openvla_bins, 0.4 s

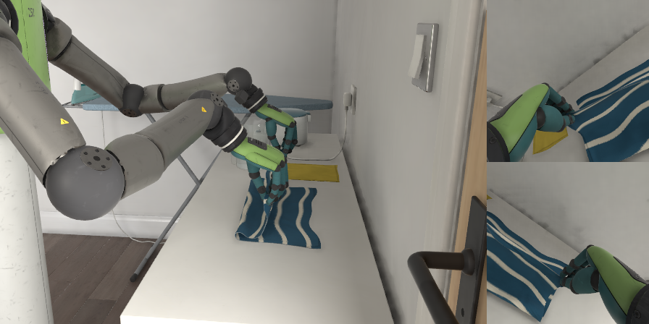R 52 66 986, 10 91 40, 99 -9 -6, 0, tips 15 39 126, 22 51 126, 4 50 126, -12 47 121, -28 49 109. L 104 -24 1294, 8 96 28, -99 5 14, 0, tips 14 -41 125, 21 -52 126, 3 -50 125, -12 -47 122, -28 -49 109. Camera 442, 0 -96 -28

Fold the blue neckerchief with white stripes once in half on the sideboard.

163 163 134 128 138 139 0 128 128 128 128 128 128 128 128 128 128 128 128 128 128 128 164 162 134 130 126 134 0 128 128 128 128 128 128 128 128 128 128 128 128 128 128 128
